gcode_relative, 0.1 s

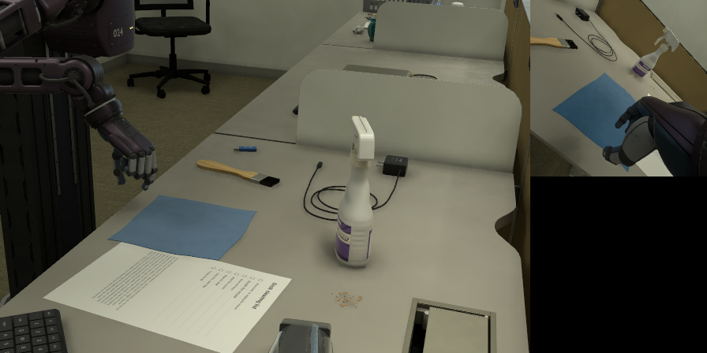R 343 -405 71, -7 0 -100, 100 -1 -7, 20, tips 13 16 104, 13 60 105, 5 36 63, -9 34 55, -18 33 50. Camera 868 -1409 541, -26 89 -38, 96 29 4

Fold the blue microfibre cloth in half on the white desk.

G91 G1 X-0.2 Y-0.4 Z-10.7 A0.1 B0.3 C0.2 S3.3
M100 (thumb) -1.0 -13.6 3.0
M100 (index) -2.0 12.4 3.9
M100 (middle) 0.0 0.0 1.3
M100 (ring) 0.0 -0.9 2.1
M100 (little) 0.0 -1.0 2.1
